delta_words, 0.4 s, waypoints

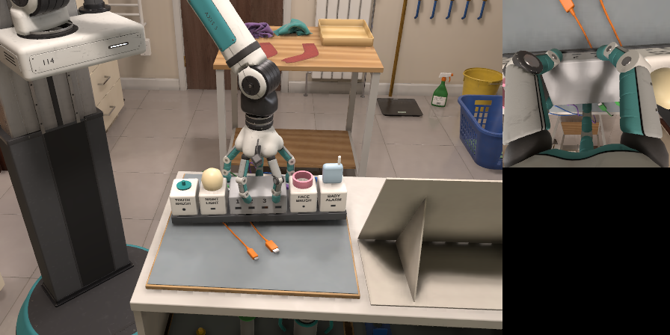R 15 611 916, 0 100 0, -53 0 85, 101, tips 0 -67 147, 51 -34 148, 48 59 147, -18 27 148, -68 -17 147. Base. Camera 1560, 0 53 85, 100 0 0

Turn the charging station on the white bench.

R right 1 down 2 tipnear 1 close 15t500534495i466529491m462455490r527461466l556513486 B500500500
